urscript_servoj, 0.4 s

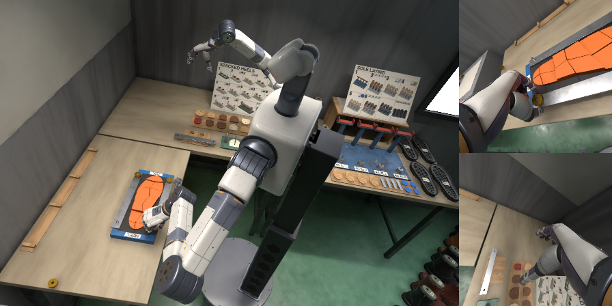R joints 72 62 -43 112 -112 94 -141, 538 -317 432, 0 0 -100, 100 0 0, 96, tips 15 -12 123, 21 106 124, 4 106 125, -13 107 122, -28 104 102. L joints 6 62 -54 131 1 -85 101, 350 295 55, 0 0 -100, -83 -56 0, 20, tips 12 -23 125, 17 -70 126, 7 -45 70, -10 -42 62, -22 -41 56. Torso joints 816. Camera -39 786 1066, 22 -70 -68, -89 -43 16
servoj([1.2607, 1.0883, -0.7545, 1.9603, -1.9605, 1.6452, -2.4573]) # right
rq_move(0) # right
set_thumb([0.015, -0.012, 0.123]) # right
set_index([0.021, 0.106, 0.124]) # right
set_middle([0.004, 0.106, 0.125]) # right
set_ring([-0.013, 0.107, 0.122]) # right
set_little([-0.028, 0.104, 0.102]) # right
servoj([0.0979, 1.0853, -0.9430, 2.2936, 0.0102, -1.4874, 1.7652]) # left
rq_move(201) # left
set_thumb([0.012, -0.023, 0.125]) # left
set_index([0.017, -0.070, 0.126]) # left
set_middle([0.007, -0.045, 0.070]) # left
set_ring([-0.010, -0.042, 0.062]) # left
set_little([-0.022, -0.041, 0.056]) # left
set_torso([0.816])

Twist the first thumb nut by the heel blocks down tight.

servoj([0.0977, 1.0859, -0.9429, 2.2936, 0.0105, -1.4864, 1.7654]) # left
rq_move(254) # left
set_thumb([0.012, -0.038, 0.122]) # left
set_index([0.017, -0.054, 0.123]) # left
set_middle([0.007, -0.045, 0.069]) # left
set_ring([-0.010, -0.042, 0.061]) # left
